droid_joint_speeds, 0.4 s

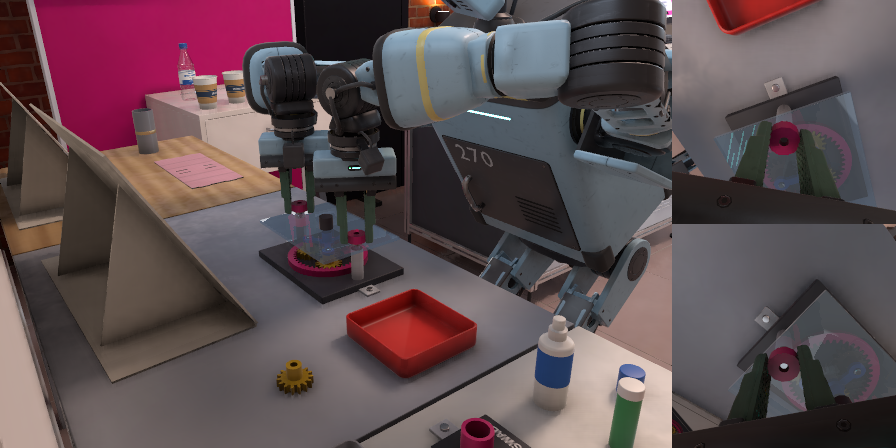R joints 127 24 -84 99 96 -97 -161, 496 -72 80, 0 0 -100, -84 54 0, 26. L joints 147 25 -108 101 111 -79 128, 492 92 83, 0 0 -100, 85 -53 0, 25. Torso joints 334. Base. Camera 912 724 413, -48 -79 -38, -84 54 -4

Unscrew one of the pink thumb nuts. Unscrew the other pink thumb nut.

[0.00, 0.00, 0.00, 0.00, 0.00, 0.00, 0.95, 0.62, -0.11, 0.03, 0.14, 0.00, -0.09, -0.11, -0.95, 0.64, 0.000, 0.000, 0.000, 0.000]
